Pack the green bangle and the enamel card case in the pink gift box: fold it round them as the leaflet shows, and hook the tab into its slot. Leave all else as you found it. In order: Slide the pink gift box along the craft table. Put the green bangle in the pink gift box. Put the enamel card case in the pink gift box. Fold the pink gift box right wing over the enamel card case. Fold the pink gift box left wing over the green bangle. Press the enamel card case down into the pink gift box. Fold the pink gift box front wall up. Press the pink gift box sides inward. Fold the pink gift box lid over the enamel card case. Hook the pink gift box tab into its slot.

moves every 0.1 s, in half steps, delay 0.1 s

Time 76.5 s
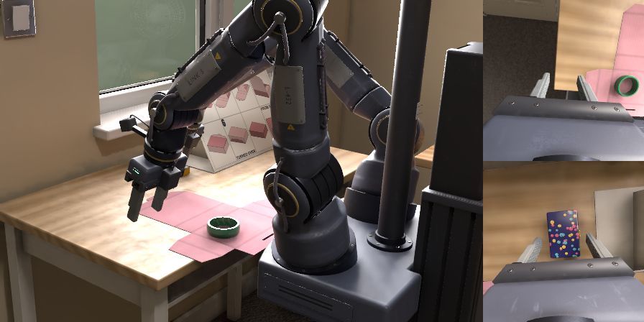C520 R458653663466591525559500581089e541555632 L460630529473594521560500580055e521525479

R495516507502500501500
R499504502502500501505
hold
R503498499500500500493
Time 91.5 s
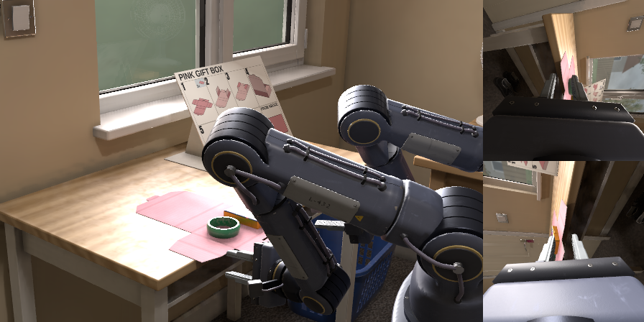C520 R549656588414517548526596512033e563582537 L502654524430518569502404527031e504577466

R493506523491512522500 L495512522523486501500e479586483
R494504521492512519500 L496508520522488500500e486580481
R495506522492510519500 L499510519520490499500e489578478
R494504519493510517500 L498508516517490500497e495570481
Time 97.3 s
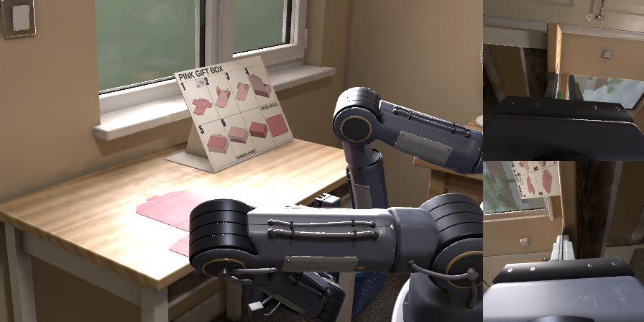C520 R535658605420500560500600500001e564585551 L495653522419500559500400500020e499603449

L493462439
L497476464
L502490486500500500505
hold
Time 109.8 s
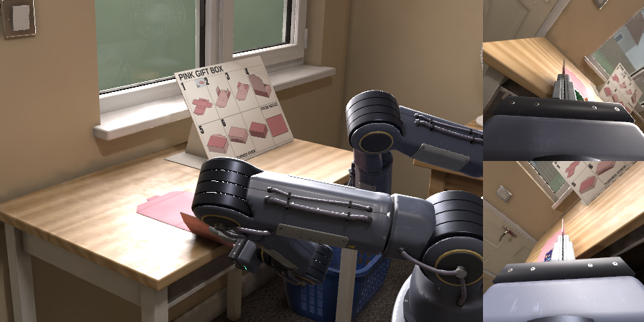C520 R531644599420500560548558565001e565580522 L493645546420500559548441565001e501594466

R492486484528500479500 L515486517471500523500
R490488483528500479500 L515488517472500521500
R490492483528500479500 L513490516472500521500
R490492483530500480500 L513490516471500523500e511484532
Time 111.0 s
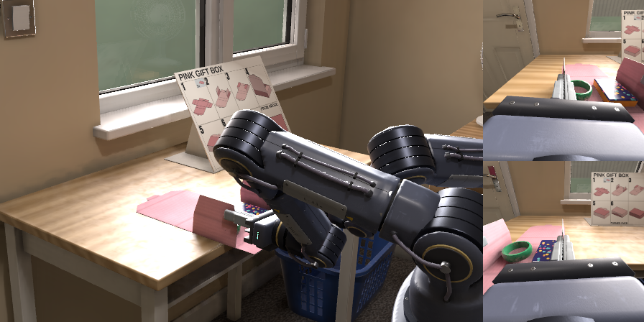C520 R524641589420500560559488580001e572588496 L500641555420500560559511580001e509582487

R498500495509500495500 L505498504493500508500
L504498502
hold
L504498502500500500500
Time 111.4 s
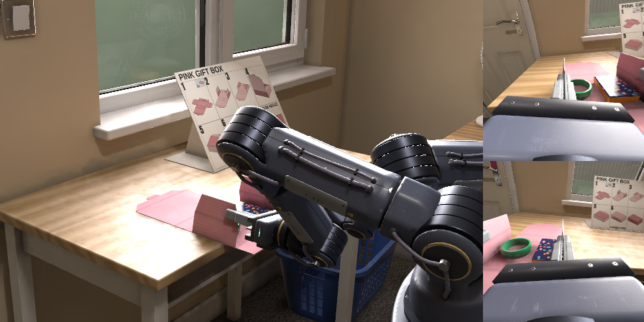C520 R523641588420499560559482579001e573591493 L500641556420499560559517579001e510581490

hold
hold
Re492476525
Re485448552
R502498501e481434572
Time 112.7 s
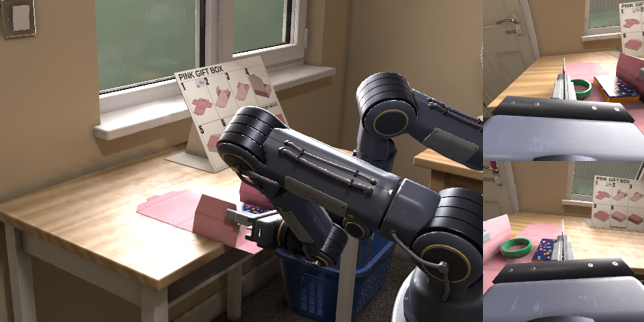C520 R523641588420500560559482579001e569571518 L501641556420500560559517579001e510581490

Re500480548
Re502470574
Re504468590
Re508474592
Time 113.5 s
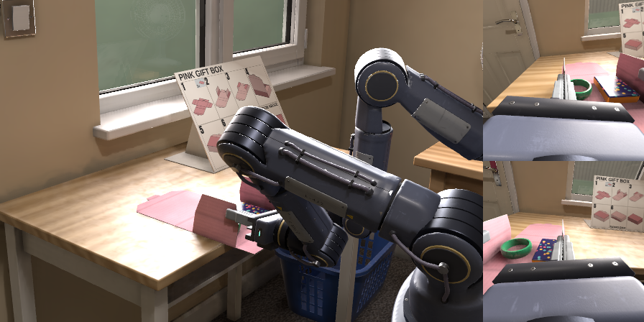C520 R523641588420499560559482579001e570564541 L501641556420500560559517579001e510581489

hold
hold
Le494508493
Le479532472
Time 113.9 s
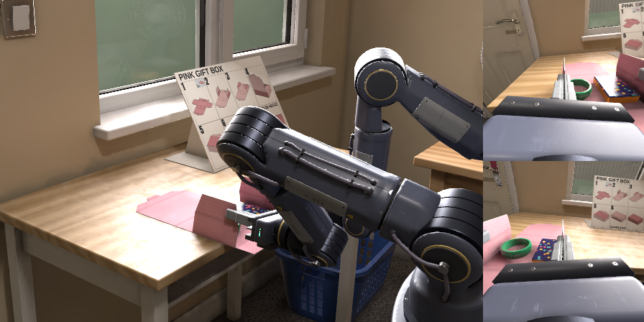C520 R523641588420499560559482579001e570564542 L501641556420500560559517579001e510581490

Le466556452
Le463572442
Le468578440
Le475584440
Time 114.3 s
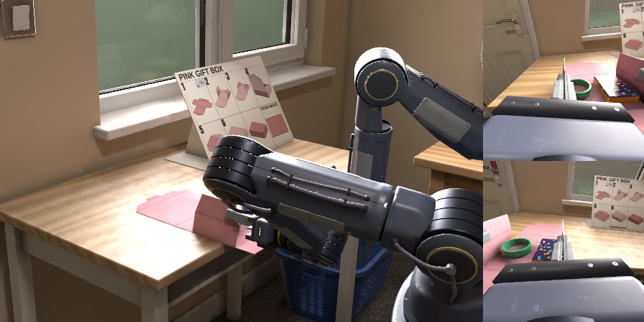C520 R523641588420500559559482579001e571564542 L501641556420500560559517579001e504590482

Re497500501 Le480586442
Le488590445
R502498501503500499500 L502498501499500502500e495572459
R503502499506500496500 L502502501496500505500
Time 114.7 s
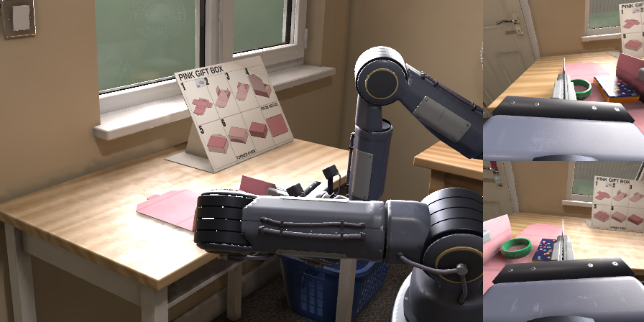C520 R523641588420500559559482579001e571563542 L501641556420500560559517579001e500607470

R503498499511500494500 L502496501490500509500
R503498499515500491500 L504496502485500511500
R501498498519500486500 L504498502481500514500e501486513
R499498497524500484500e495506474 L503500503478500517500
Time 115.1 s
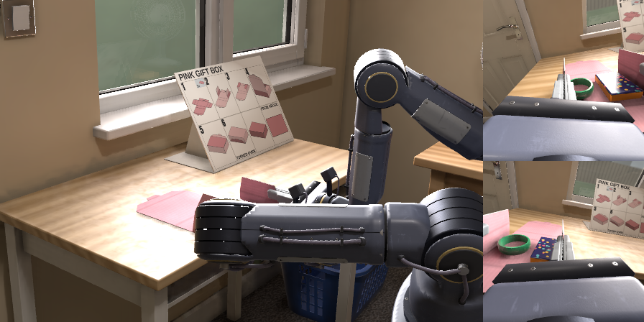C520 R523641588420500559557472577001e570564540 L501641557420500560558527577001e500610468

R499500497525500482500 L504500502475500520500e502480516
R501498498526500483500 L504498502475500520500
R502506496525500480500 L504506502475500520500
R501500498525500482500 L504500502475500520500
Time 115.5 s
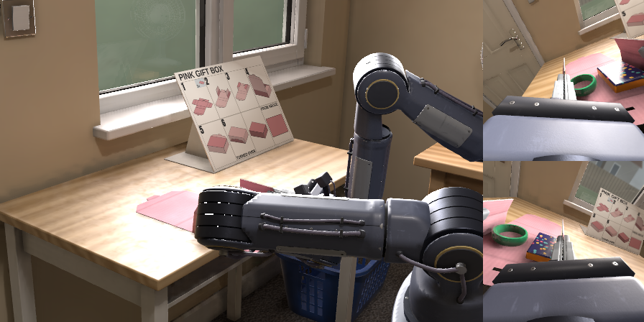C520 R523642588419500559552452570001e569565535 L501642557420500560553547571001e501606472

R501502498525500482500 L504500502475500520500
R501502498526500483500 L504500502475500518500
R501502498527500481500 L502502501475500520500
R502502496528500479500 L503502503472500521500e506482517
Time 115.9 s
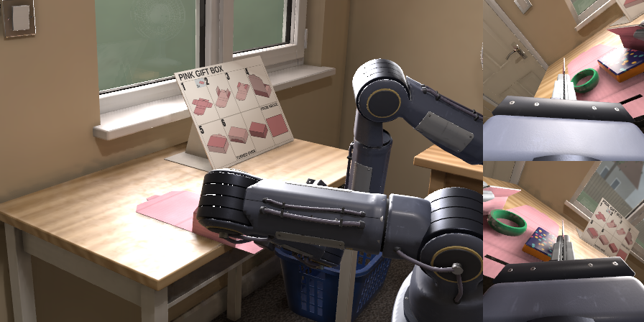C520 R522642587419499559545434560001e568567530 L501642558420500560545565561001e502601476

R502502496531500478500 L505504504469500522500
R500502496531498478500 L505504504469500522500
R502502496531498478500 L505504504469500524500
R500506496531500478500 L504506502469500524500
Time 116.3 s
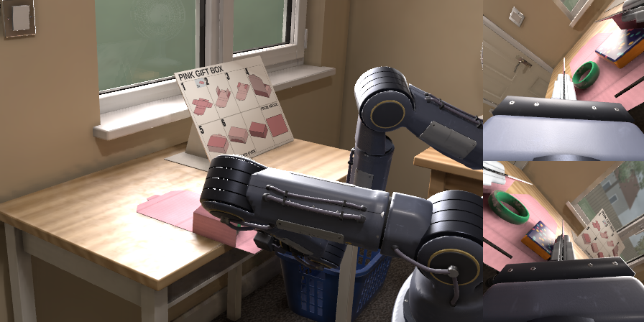C520 R522643587419500559533417545001e569570523 L502643558420500560534583545001e503597480

R500506496533500477500 L504506502469500524500e508484523
R501506498532498479500 L504504502469500522500
R501506498531498478500 L504506502469500522500e517474533
R501508498531500478500 L502508501469500524500
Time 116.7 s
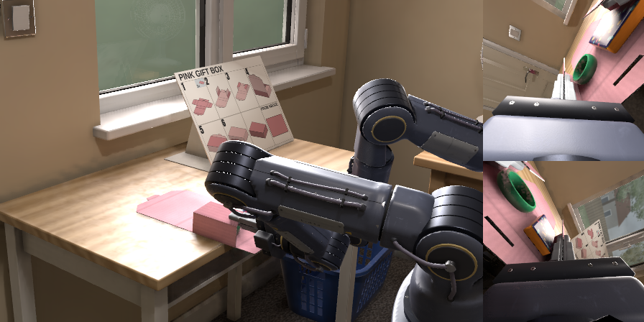C520 R522645586419500559518405525001e567574517 L502645559420500560519595525001e505593485

R501504498531500478500 L502504501469500524500
R503504499531498478500 L502504501469500524500
R503506499531500478500 L502504501469500522500
R503506499531500478500 L502504501469500522500
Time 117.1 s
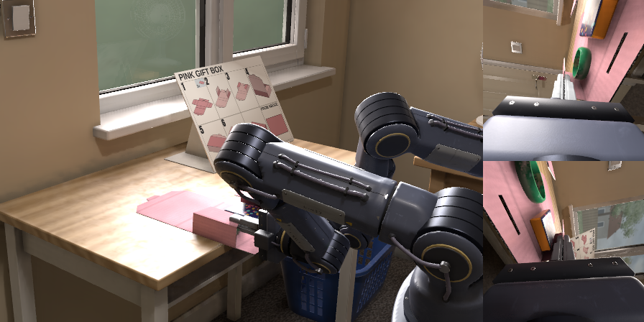C520 R521646586419500559502400504001e568579511 L503646559420500560503600504001e509588491

R502504501531500478500 L500506500469500522500e512490518
R504506502531498476500 L500506500469500522500
R502504501532498479500 L501506498471500523500
R504504500532498479500 L501504498471500525500
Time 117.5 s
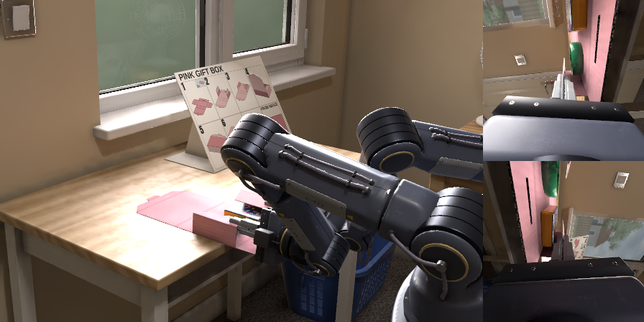C520 R522648586419501559486403482001e568584505 L502648559420501560488598482001e511585496

R504504502528500479500 L501506498471500523500
R504504500525500482500 L503502499475500518500
R503502499519498486500 L501502498481500514500e506498507
R503500499515498489500 L501502498485500511500e499504497
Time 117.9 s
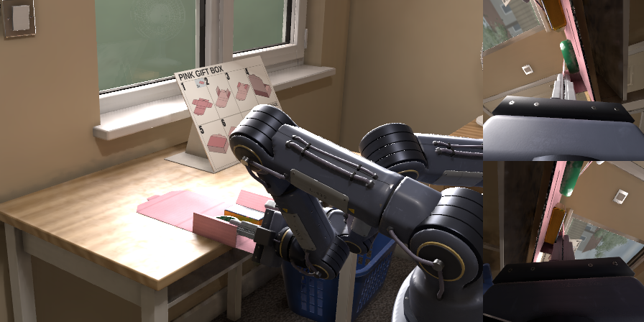C520 R522649587419501559473411464001e569589500 L502649559420501560474590464001e515583500

R502502501512500492500 L500500500488500508500
hold
L502496501
L503496499499500502506
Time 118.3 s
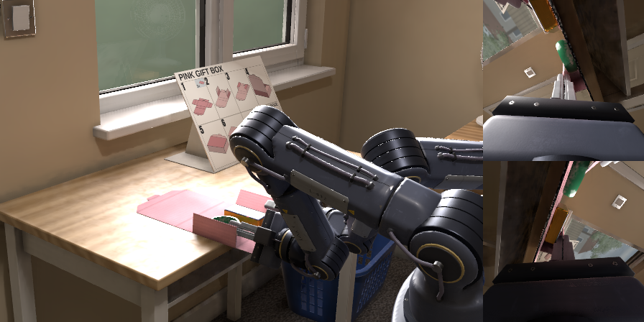C520 R522649587419500559470413460001e570591499 L502650559420501560470586459001e515583500

hold
L502496501499500502490
L502496501499500502506
hold
R504502500
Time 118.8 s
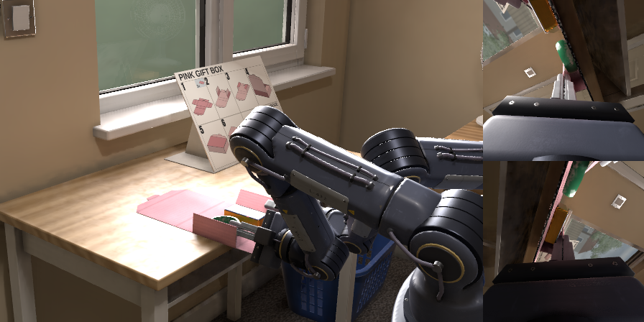C520 R522649587419500559470413460001e570591499 L502650559420501560470586459001e515583500

hold
hold
hold
hold
R503500499494500504500 L502494501509500493500e490506487
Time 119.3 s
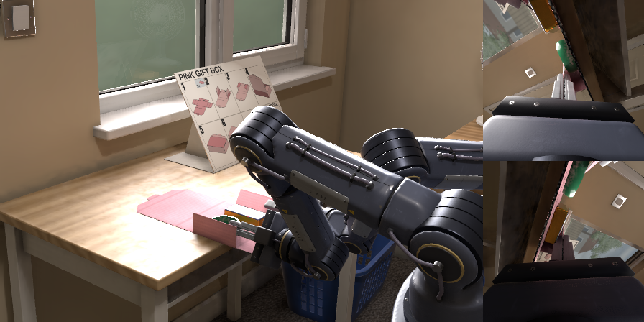C520 R522649587419500559470413460001e570591499 L502649559420501560470586459001e515583500

R503498499482500512500 L502492501521500485500
R503494499475500520500 L501492498528500479500
R503492499471498523500 L501494498531500478500
R503490499471498523500 L503492499531498478500
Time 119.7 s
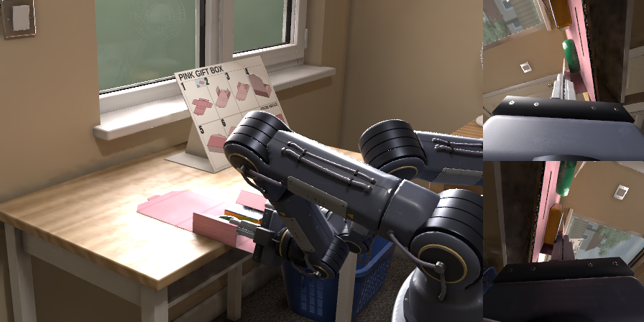C520 R522648586420500559479406472001e569588501 L502648558420501560480594473001e513585497

R503490499469498522500 L502492501531500476500e482516475
R503488499471500523500 L500492500531500478500
R503490499472500521500 L501492498528500479500
R504494502475500518500 L501492498524500484500
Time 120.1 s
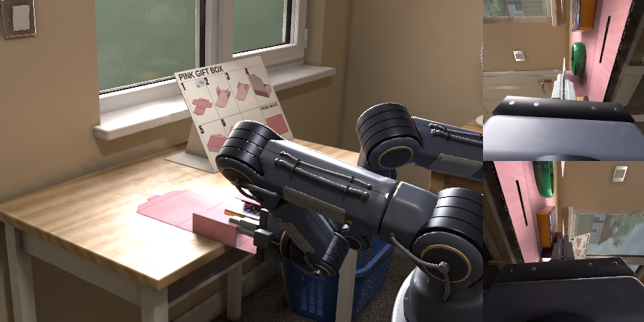C520 R522647586419500559495400493001e568582507 L502647558420501560496600494001e509588492

R504492502481500516517 L501492498521500487516
R504496502489500511500 L501496498512500492500
hold
hold
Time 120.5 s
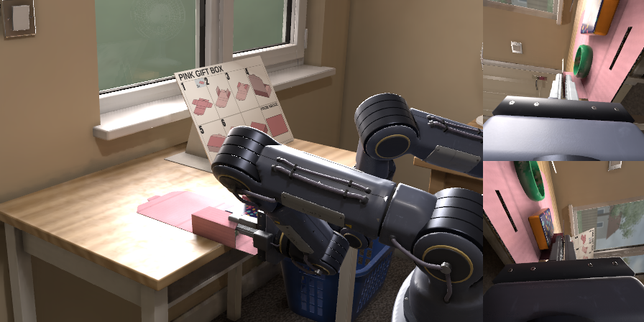C520 R522646587419500559504400505012e568579511 L502646558420500560505600506014e508589490

hold
hold
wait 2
R503494499500500500508 L502494501500500500509
R503490499500500500520 L502490501500500500520
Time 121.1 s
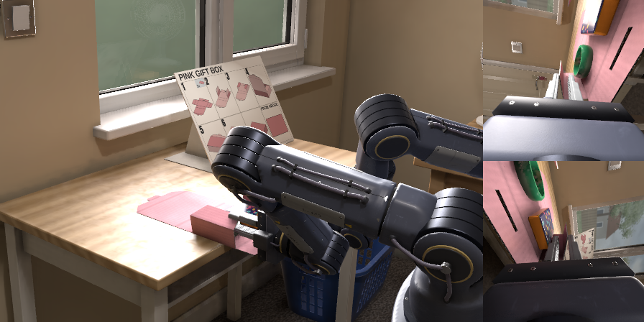C520 R522646587419500559504400505018e568579511 L502646558420500560504600506017e508589490

R502486501 L502486501
R502484501500498500528 L503484499500500500529
R502484501 L503486499e497494490
R503486499 L503488499
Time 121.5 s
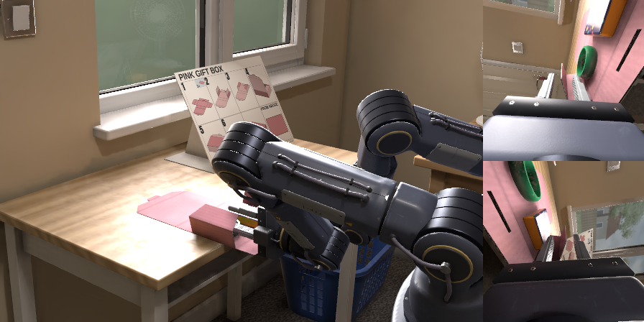C520 R522643587419500559504400505045e568577511 L502643558420500560505600506043e508587489

L500492500
L502494501
hold
hold
R515498491500502500503 L515498491500500500503
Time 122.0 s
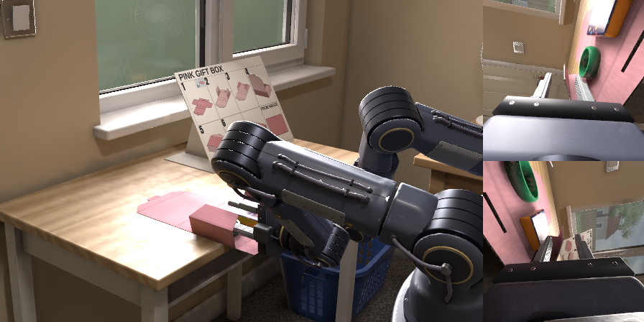C520 R522642587419500558504400505046e569576510 L502642558420500560505600506046e508586488

R527496481500500500497 L526498478500500500497
R537496472 L538498470
R543498470 L541498467
R540500471500500500497 L540500471e499516508
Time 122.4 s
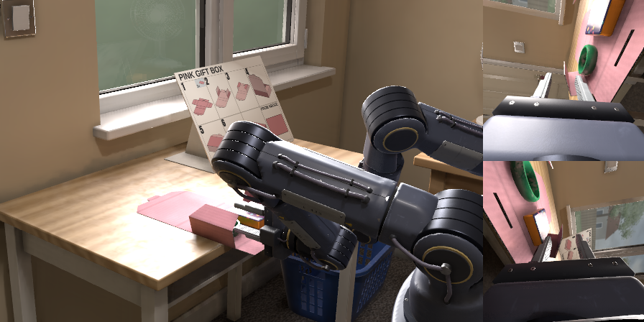C520 R526642583419500558504400505049e570575508 L506642554420501560505600506046e508587489

R533502472500502500497 L532500474
R521510465503502499497 L515500474506500496500
R511522453503500497500 L498500473515500491497
R503530439505500498500 L488500467519500486500
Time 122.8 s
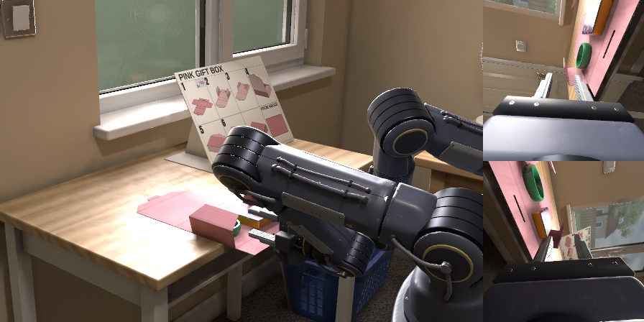C520 R533643577419500559503400505043e572576503 L512642549420501560506600507043e508589489

R502534432506500496497 L485500464522500483497
R502534432506500496500 L481502458525500482500e478512442
R501530444504500495497 L478504454528500479496
R495530465503500499500 L477504450531500478500
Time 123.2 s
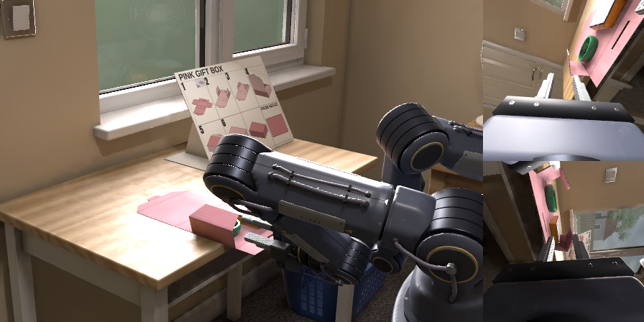C520 R533650564419500559500400501037e575580494 L509643541420501560517596522037e504591480

R491532485500500500497 L478502448531500478500
R486534497500500500500 L480504449531500478500
R487530499500500500497 L479502450531500478497
R486520503 L479504450531500478507e493506422
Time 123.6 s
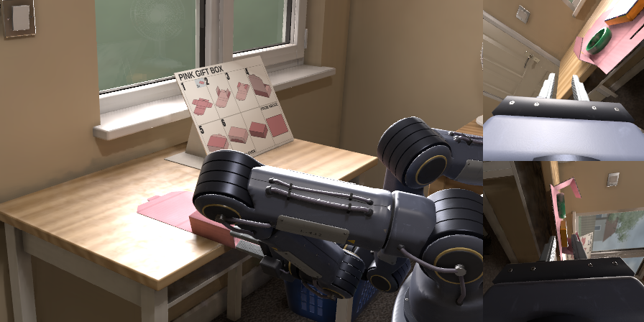C520 R531656559419500559500400500031e575585492 L504644531420500560532585542033e501592466

R485506509500500500497 L480504453530500480500
R481498514 L481504456527500481500
R480496518500500500497 L482500460525500482497
R479498515 L484500465519502484500
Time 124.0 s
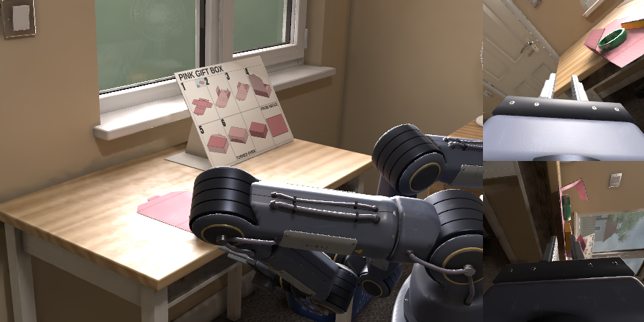C520 R528659561419500559500400499025e573588493 L499645521420499560544569558030e500593451

R482498512500500500497 L488500471516502487500
R492498510 L494500483509500493500
R498498504500500500497
hold
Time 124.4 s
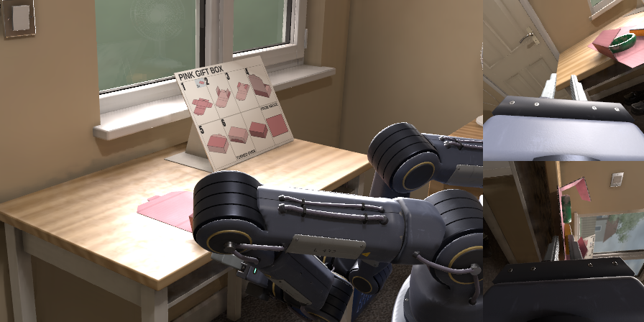C520 R524659563420500559500400499019e572588495 L496646515421500561550557565027e501591443

R503498499500500500497
L503498499
R502498501500500500497
hold
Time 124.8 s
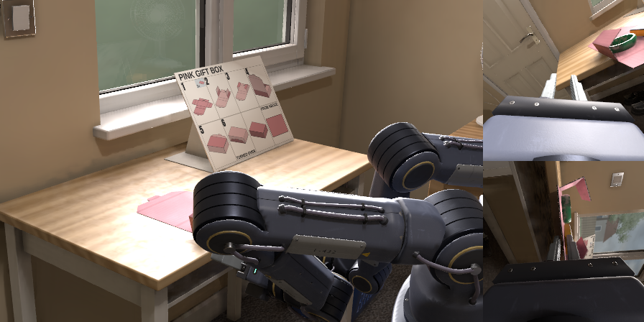C520 R524659563420500559499400499013e572588495 L497646515420500561550557565027e501591443

R502500501499500502497
hold
R502498501500500500497
hold
